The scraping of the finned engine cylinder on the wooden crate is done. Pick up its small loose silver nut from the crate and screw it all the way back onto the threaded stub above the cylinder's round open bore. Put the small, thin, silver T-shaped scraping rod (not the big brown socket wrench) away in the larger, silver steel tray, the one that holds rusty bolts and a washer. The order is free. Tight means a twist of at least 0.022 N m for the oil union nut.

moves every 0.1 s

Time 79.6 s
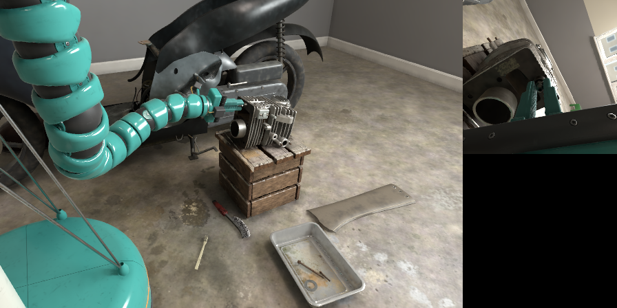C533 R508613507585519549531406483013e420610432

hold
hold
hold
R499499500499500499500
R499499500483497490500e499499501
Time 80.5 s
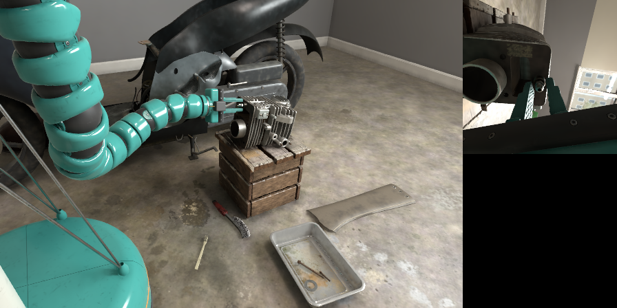C533 R508613507585519549495410544022e420610432

R500499500449489471500
R499499500449489471500
R499499500450488471500e501502499
R500498500450488471500
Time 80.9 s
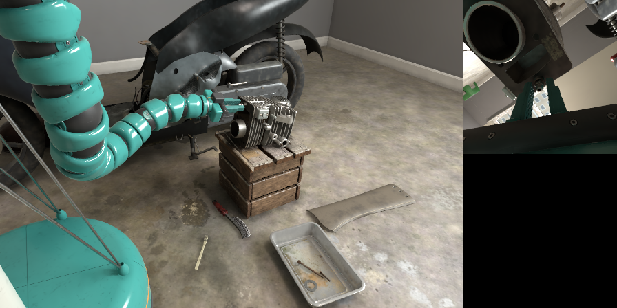C533 R508613507585519549457473586022e421611431

R500499499450489470500
R499498500449489470500e503502498
R499498500449489471500
R500498500450489471500
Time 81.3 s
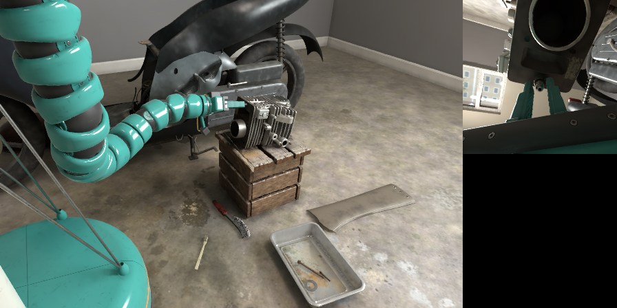C533 R509613507585519549448546572022e423612431

R500499500450489471500
R500499499449489470500
R499499499449489470500e507504497
R499498500449489471500
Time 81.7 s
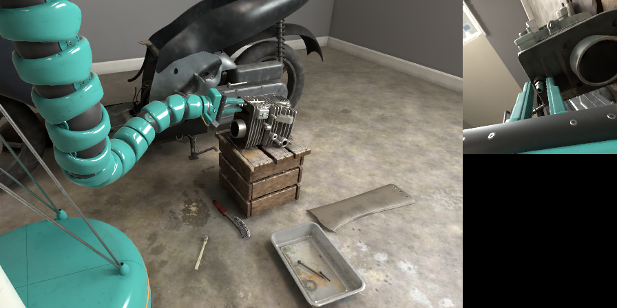C533 R509613507585519549479598500022e426614429

R499498500450489471500
R500498500450489471500
R500499500449489471500
R500498500449489471500
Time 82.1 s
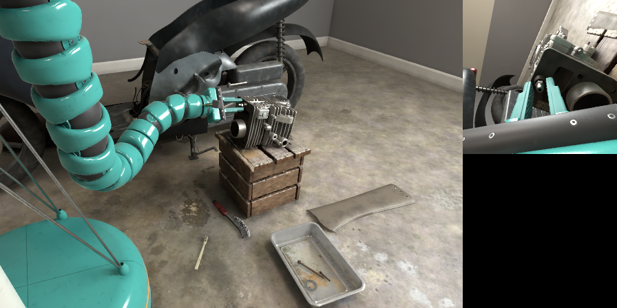C533 R509613507585519549517578440022e432616427

R499499499450489470500e518503494
R499499500450488470500
R500499500451489472487
R500498500466493481500
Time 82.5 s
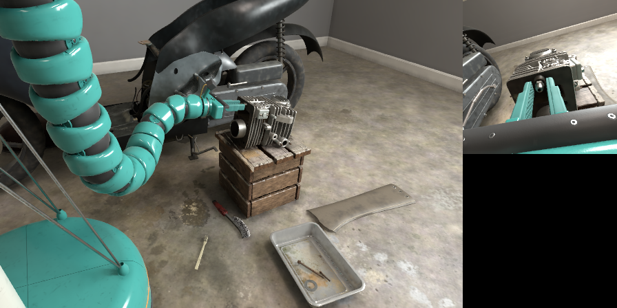C533 R509613507585519549549504413022e441617423

R499499500485497492500
hold
hold
hold
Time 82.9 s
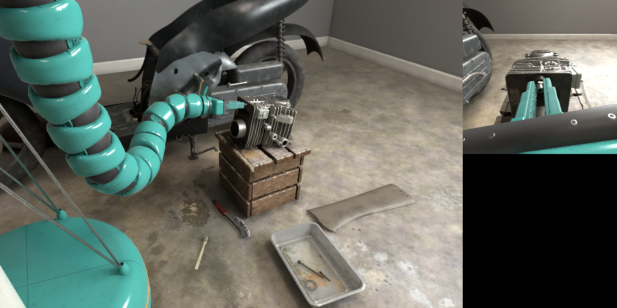C533 R509613507585519549552479417013e442616423

R499499499502501500500
R499500499517504509495
R500500500536508521504e481502505
R500500500548510528500
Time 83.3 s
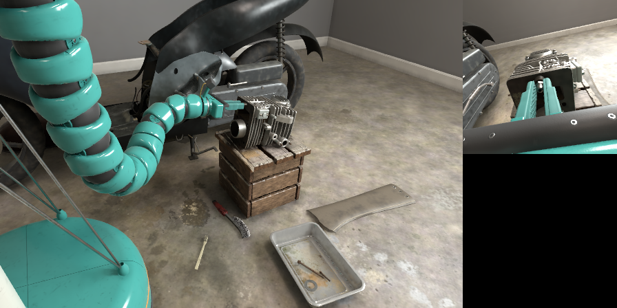C533 R509613507585519549548508413013e439617424

R500500500551511529500
R499500500551512530500
R499500500550511530500
R499499500551511530500
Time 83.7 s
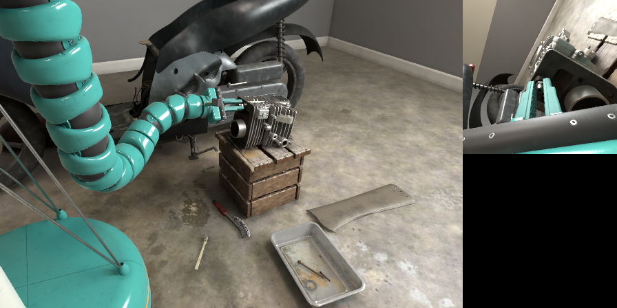C533 R509613507585518549516580442013e431616427

R499499500551511530500e483493508
R499499500551511530500
R499499500551511530500
R499499501551511529500
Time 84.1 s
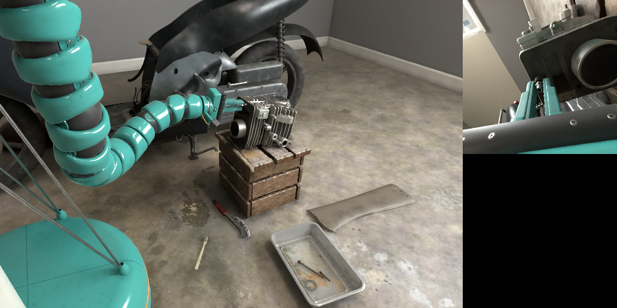C533 R509613507585519549477597504013e425614429

R499499501550511529500
R499498500550511529500
R500498500551511529500
R500498500551511529500
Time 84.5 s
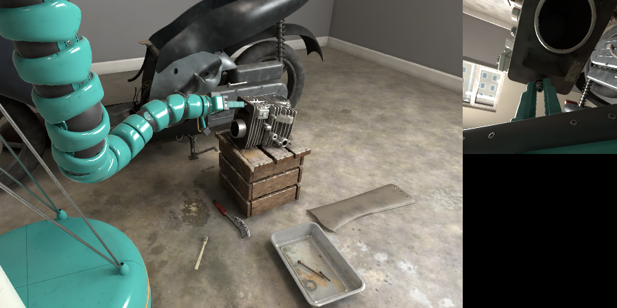C533 R509613507585519549448542575013e423612431

R500498500551511529500e494495504
R500498500551511529500
R500498500551511529500
R500498500551511529500
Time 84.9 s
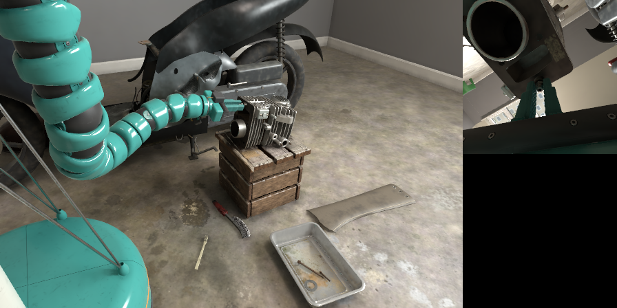C533 R509613507585520549462459583013e421611432

R500498500551511528500
R500498500551512528500
R500498500551512529500
R500498500551511529500
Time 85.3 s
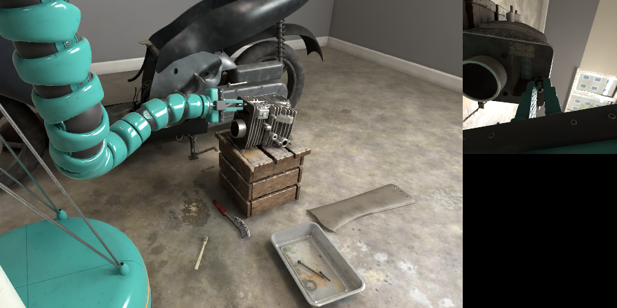C533 R509613507585519549498409540013e421610432

R500499499549511528500
R500499499534508519500
hold
R500499499503501501500
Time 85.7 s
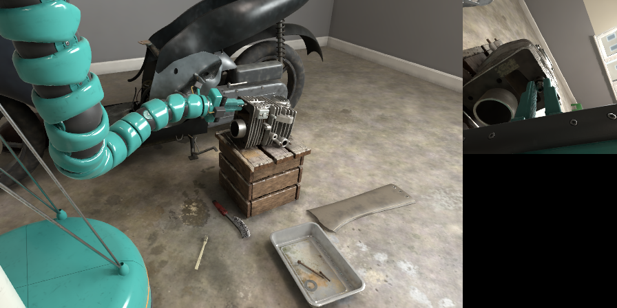C533 R509613507585519549531406483013e421610432

Re498498501
hold
hold
R500499499500500500514
